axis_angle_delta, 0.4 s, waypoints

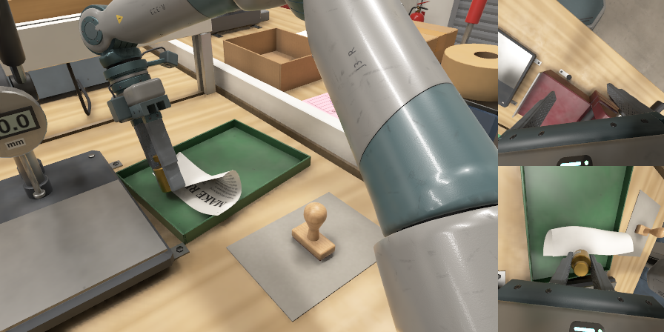R 445 -596 29, -34 29 -90, -68 58 44, 41. L 678 -79 245, 0 0 -100, 0 100 0, 128. Camera 214 -121 409, 16 -81 -57, -98 -17 -3

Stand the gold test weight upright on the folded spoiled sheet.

right position: -0.5 -0.1 -0.4; rotation: -0.34 -0.44 0.83 11.1; gripper: 3.1
left position: 0.0 0.0 0.0
